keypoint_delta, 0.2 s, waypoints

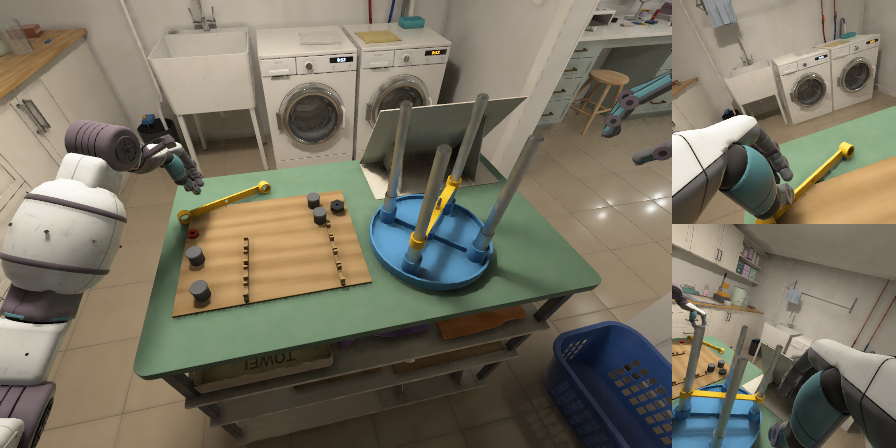R 490 266 452, -37 92 15, -49 -33 81, 41, tips 21 27 153, 30 88 155, 6 89 154. L -364 495 621, 27 96 11, 26 4 -97, 6, tips 21 -46 152, 30 -71 154, 6 -75 154. Base. Head 6 46. Camera 618, 0 72 70, 100 0 0

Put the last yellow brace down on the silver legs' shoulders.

R500500500t500500500i500500500m500500500 L500500500498500506502501494t502480493i500513495m500507497
